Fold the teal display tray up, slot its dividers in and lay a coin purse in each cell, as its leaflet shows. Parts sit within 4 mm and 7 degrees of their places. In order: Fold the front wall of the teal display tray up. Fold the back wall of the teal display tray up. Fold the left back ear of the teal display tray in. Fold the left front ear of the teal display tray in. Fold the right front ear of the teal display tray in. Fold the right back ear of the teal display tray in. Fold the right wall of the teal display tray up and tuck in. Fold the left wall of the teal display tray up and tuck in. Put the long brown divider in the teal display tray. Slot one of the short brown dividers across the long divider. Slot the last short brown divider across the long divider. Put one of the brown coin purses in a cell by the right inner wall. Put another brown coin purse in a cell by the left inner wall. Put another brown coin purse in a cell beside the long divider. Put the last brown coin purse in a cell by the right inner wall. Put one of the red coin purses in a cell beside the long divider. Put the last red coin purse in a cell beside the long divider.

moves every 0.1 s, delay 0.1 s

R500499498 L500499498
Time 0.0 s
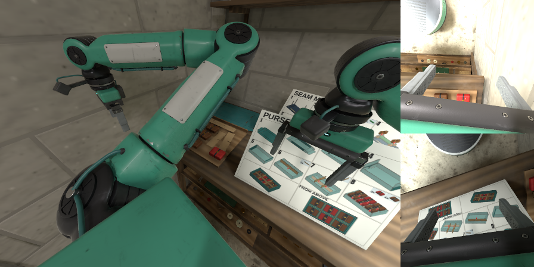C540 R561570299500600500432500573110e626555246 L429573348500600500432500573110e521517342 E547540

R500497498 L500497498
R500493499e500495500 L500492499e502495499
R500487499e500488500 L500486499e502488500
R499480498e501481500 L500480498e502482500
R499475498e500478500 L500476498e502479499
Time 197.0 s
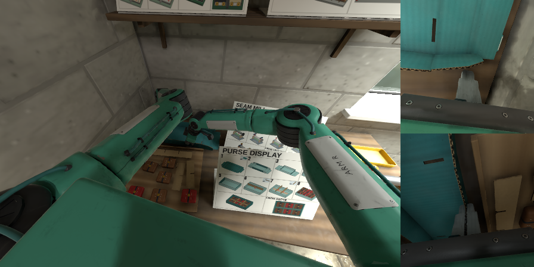C550 R483661368468594512482507402002e569569313 L435667423479598504403479516000e480574342 E517549

L502498486500500499500
L503498475499500497500
R500501499 L502497476499500496500
L500498483500500497500
L499499486500500497500
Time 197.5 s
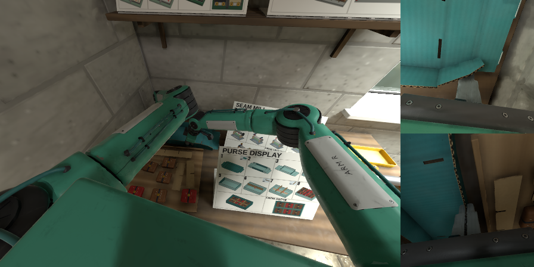C550 R482661368468594512482507402002e569569313 L436666415483599503403483516000e485570341 E517549

L501500486499500496500
L502499487499500496500
L503499487499500497500
L504499491499500498500
hold
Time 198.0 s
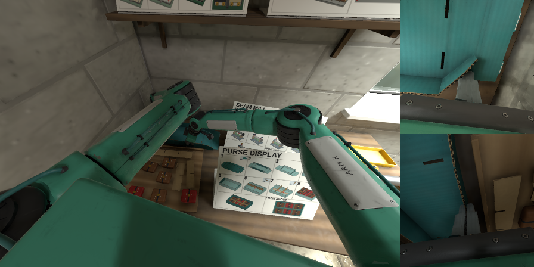C550 R483661368467594512483506402002e570570313 L436666410489599502402489516000e487566340 E517549

hold
L500499498
hold
L502499495500500499500
L506498489500500497500
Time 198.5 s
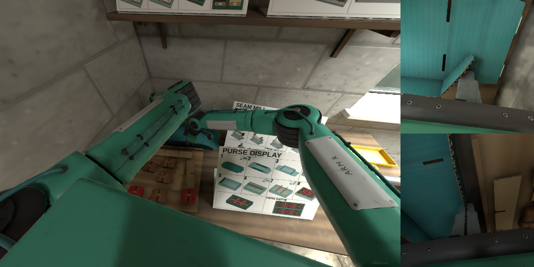C550 R483661368468594512483506402002e570570313 L437667409490599502402490516000e488566340 E517549

L511498485499500496500e503491499
L515498485499500495500
L517499487499500495500
L517500490499500496500
L517500493500500497500
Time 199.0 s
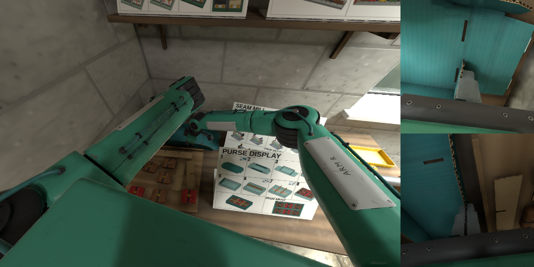C550 R483662368468594512482507402002e569570313 L443668403498600501401498516000e490562339 E517549

L517499495
L518499498
L519499501
L518499504
R500501499500500500500 L517499506
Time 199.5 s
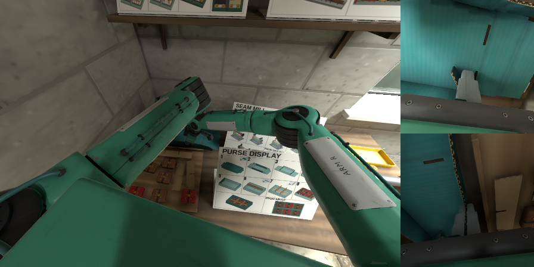C550 R483662368468594512482507402002e569570313 L452668402500600501401500516000e495561336 E517549

L514499507
L511500509
L508500508
L504500504
hold
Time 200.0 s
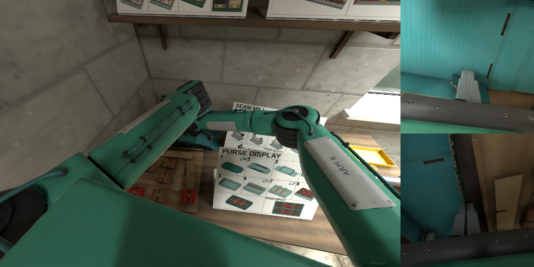C550 R482662368468594512482506402002e569570313 L458668406500600500401500516000e496564335 E517549

hold
hold
hold
hold
L499499500
hold
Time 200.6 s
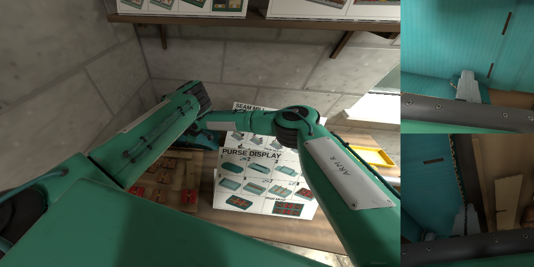C550 R482662368468594512482507402002e569570313 L458668406500600501401500516000e496564336 E517549

hold
hold
hold
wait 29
L494493491
L487487484
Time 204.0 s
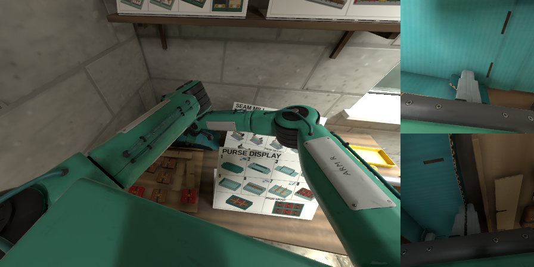C550 R482662368468594512482507402002e569570313 L458668407500600501401500516000e495564336 E517549

L483481485500500502500
L482480488500500504500
L482478490500500505500
L482480489501500505500
L480486480501500505500
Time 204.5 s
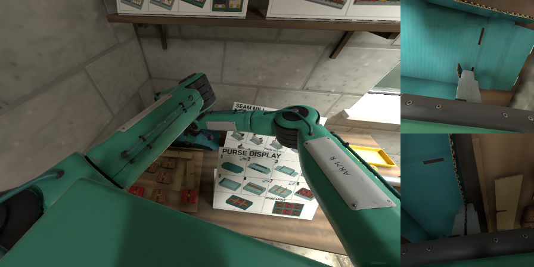C550 R482662368468594512482507402002e569570313 L449659400495600501401495516000e499557334 E517549

L477494469501500505500
L476498463500500506500
L477498463501500506500
L477498463501500506500
L478498465500500505500e503493496
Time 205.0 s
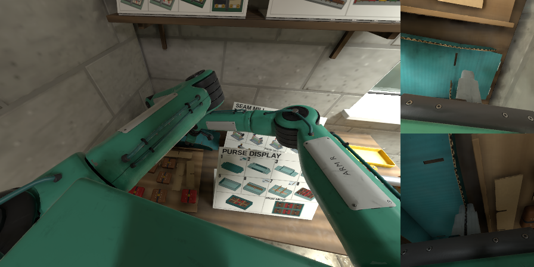C550 R482662368468594512482507402002e569570313 L438656386486599503402486516000e504553329 E517549

L486499477
L495499491500500501500
L500498499500500501500
L501499499
L500500498
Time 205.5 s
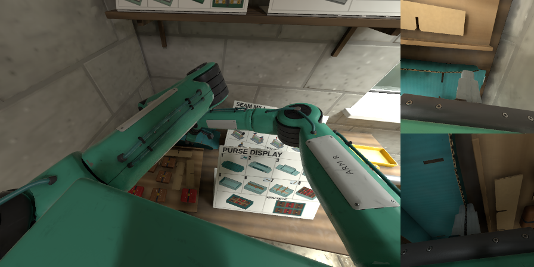C550 R483660368468594512482507402002e569569313 L431653376481598503403481516000e505549328 E517549

L495503492500500501500
L491509486
L493523489500500501500
L496533497
L500526508500500500500
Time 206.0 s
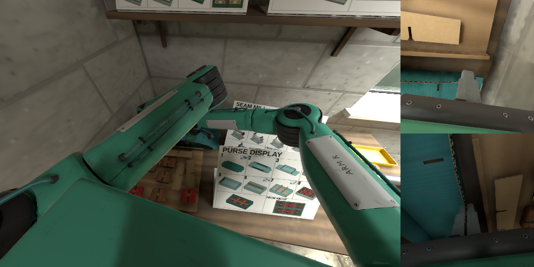C550 R482660368468594513482507402002e569569313 L429658373480598503403480516000e505552329 E517549

L502511517500500498500
L503502519500500496500
L503500517500500495500e486499510
L504499516500500495500
L507499516500500495500
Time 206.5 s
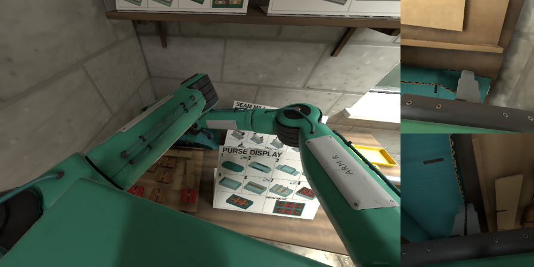C550 R482661368468594513481507402002e569569313 L429667380484599502403484516000e499558333 E517549

L512500514499500495500
L516498514499500495500
L518498510499500494500
L520498507500500494500
L520498504500500495500
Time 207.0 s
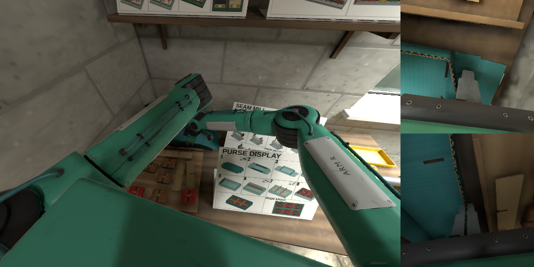C550 R483662368468594513481507402002e569570313 L436668388494600501402494516000e495559336 E517549

L520499501499500496500
L518499498
L518499496500500499500
L517498493
L516498490
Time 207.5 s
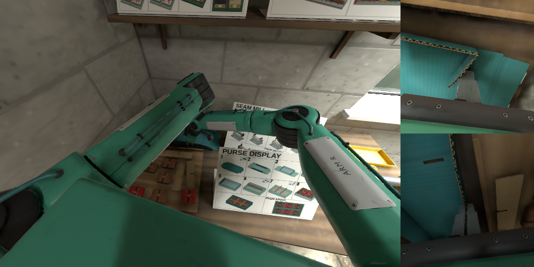C550 R483662368468594513481507402002e569570313 L445668388500600500401500516000e498557334 E517549

L514499488
L513500487
L509500486e506496495
L507501486
L503500491
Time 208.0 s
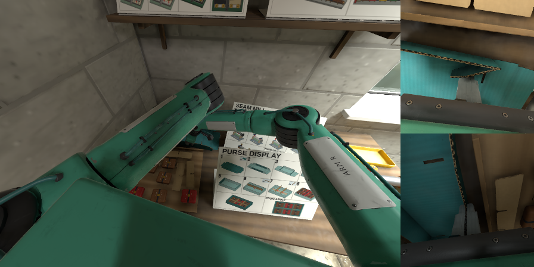C550 R482662368468594513481507402002e569570313 L452667383500600500401500516000e504555330 E517549

hold
hold
hold
hold
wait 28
L497492507
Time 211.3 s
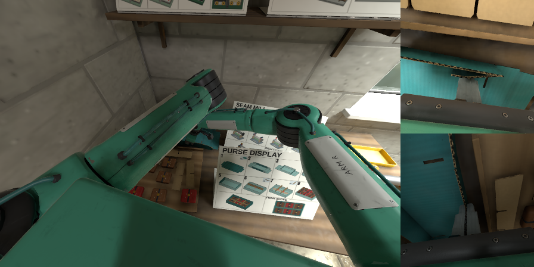C550 R482661368468594513482507402002e569569313 L453667381500600500401500516000e505553329 E517549

L493485514500501500500
L492480512501507500500
L493479504501514500500
L494477501501517500500
L495479499501516500500
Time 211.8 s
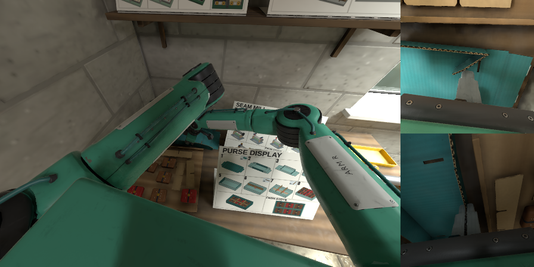C550 R482661368468594513482507402002e569569313 L450659385500600501404500529000e503550330 E517549

L497486499501511500500
hold
hold
hold
L501499499500501500524
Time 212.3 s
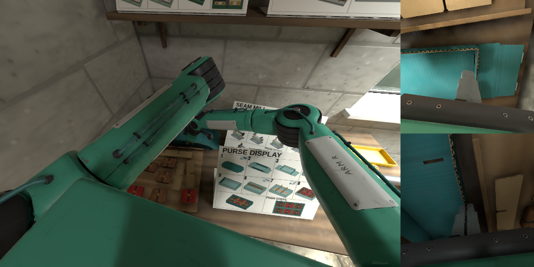C550 R482661368468594513482507402002e569569313 L448654386500600502409499541000e503546330 E517549

L501499497500507500500
L500498495501513500500
L500498494501516501500
L500499494501517501500
L500499494501517501500e499496500
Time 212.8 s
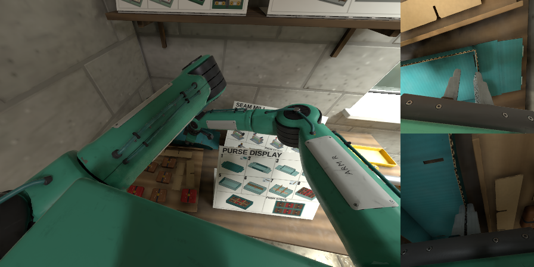C550 R482661368468594513482507402002e569569313 L448654384500600503418498558024e503545329 E517549

L500499494501517500500
L500499494501517500500
L500498494501517501500
L500498494501517501500
L500498494501517501500
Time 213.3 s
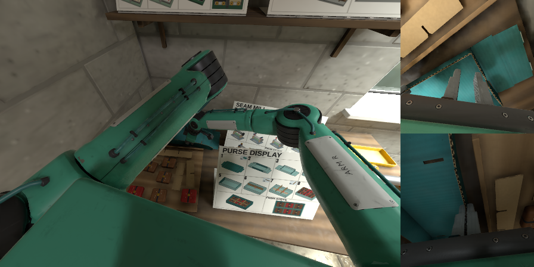C550 R482661368468594513482507402002e569569313 L448654381500600504440496580024e503542329 E517549

L500499494501517501500
L500499493501517500500
L500499493500517500500
L500498494500517501500
L501498494501517501500
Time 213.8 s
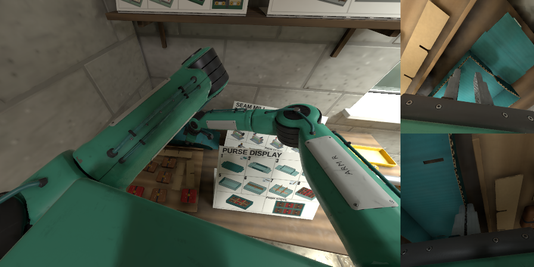C550 R482661368468594513482507402002e569569313 L448653379501600505468495595024e504541328 E517549

L501499494501517501500e498496500
L500499494501517501500
L500499494501516500500
L500501494501515500500
L500503494500514501500
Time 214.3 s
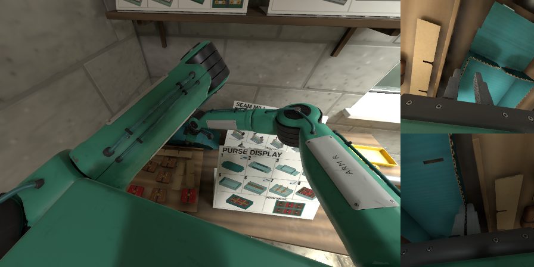C550 R482660368468594513482507402002e569569313 L448653376502600507499493600024e504538327 E517549

L500505494500513501500
L500504495500512501500
L500503496500508501500
hold
hold
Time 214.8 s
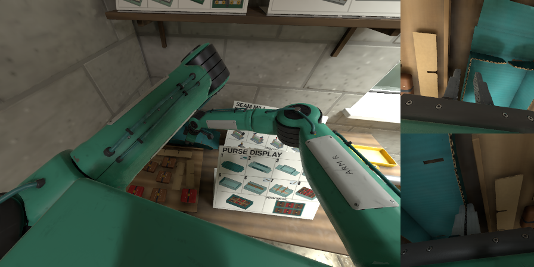C550 R482660368468594513482507402002e569569313 L448655374501600507518493598024e504539327 E517549

hold
R500501498500500500522 L500504500
R501500498 L500510500
R503493497 L501516500
R505484497 L501519501
R507480497 L501521500
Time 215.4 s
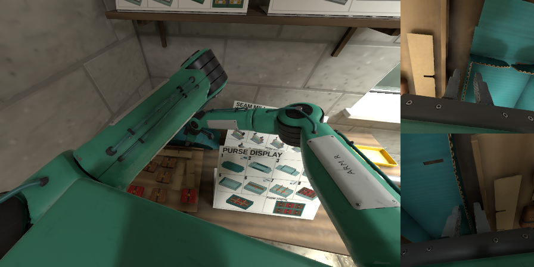C550 R483659368468594513482507402024e570568313 L449660374501600506518494598024e503542328 E517549

R507482496 L501520500
R504488497 L501512500
hold
hold
hold
hold
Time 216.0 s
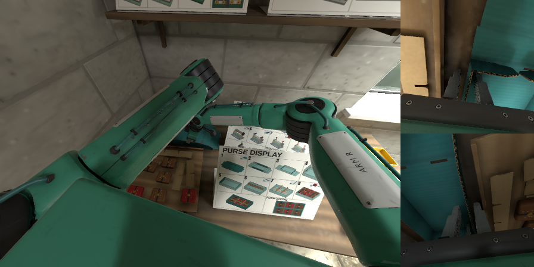C550 R485653367468594513482507402024e574564313 L448667375501600506518493598024e502548331 E517549

hold
L501499498
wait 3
R504498498498506500476e498497501 L500499499500500500476
R507498497496513499500 Le497500502
R508498497495516499500
R508498497495516499500
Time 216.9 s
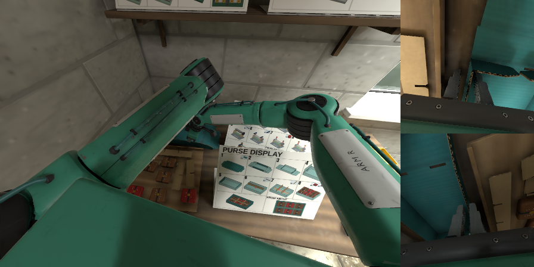C550 R486652367469594513473504404000e574561313 L449667375501600506518494598024e502547330 E517549

R508499498495516498500
R508499498495516498500
R508499497495516499500
R508499496495516499500
R508498496495515499500
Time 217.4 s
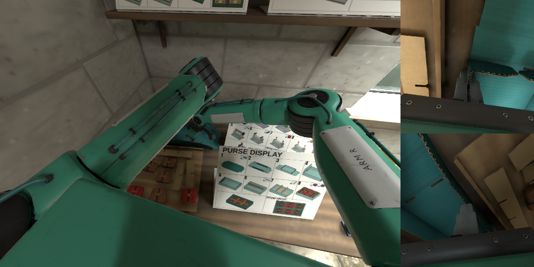C550 R490653366475596512446496416000e573558313 L449667375501600506518493598002e501547331 E517549

R508498496495516498500e497494500
R510499496496517498500 L500499499
R511500496497518498500 L499499499
R512501495497518498500 L499499499
R512499495497518497500 L499499499
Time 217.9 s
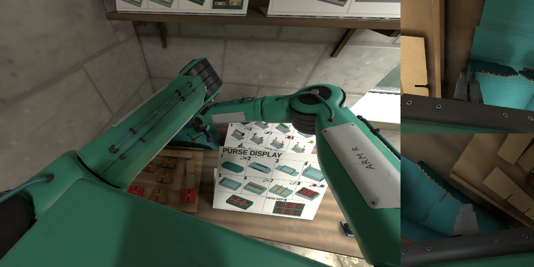C550 R495654365482598511423493437000e573555313 L448668375501600506518493598002e501547331 E517549

R512499495497518497500e503502500 L498499500500499500500
R512500495498518497500
R513501495497518498500 L498499499
R512499495497518498500 L499499499
R512500494497519497500 L498499499
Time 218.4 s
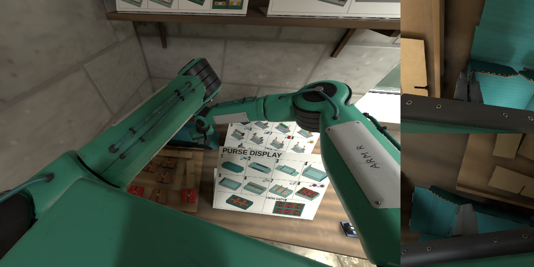C550 R501654363490599510406494466000e574553313 L447668375501600506517493598002e500548332 E517549

R511500494497519497500e502503500 L498499500
R511500494497518497500e505508500 L498499500501499500500
R511500495498518498500
R511500494498518498500 L499499499500499500500
R511500495497517498500 L498499499
